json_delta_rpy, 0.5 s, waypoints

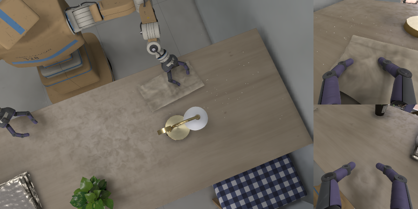R 486 -142 837, 56 44 -70, 62 -79 0, 50, tips 0 -33 146, 0 33 146. L 506 632 764, 70 41 -59, 50 -87 0, 60, tips 0 39 146, 0 -38 146. Camera 772 382 1937, -16 6 -99, 36 93 0

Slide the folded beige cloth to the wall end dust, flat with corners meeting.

{"right": {"position": {"x": 0.0, "y": 0.0, "z": -0.1}, "grip": 0.40, "thumb": {"thumb_x": 0.0, "thumb_y": -0.2, "thumb_z": 0.0}, "index": {"index_x": 0.0, "index_y": -0.3, "index_z": -0.2}}, "left": {"position": {"x": -0.5, "y": 0.7, "z": -2.0}, "rotation": {"roll": -0.1, "pitch": 0.2, "yaw": 0.1}, "grip": 0.49, "thumb": {"thumb_x": 0.0, "thumb_y": -0.6, "thumb_z": 0.1}, "index": {"index_x": 0.0, "index_y": -1.2, "index_z": 0.2}}}
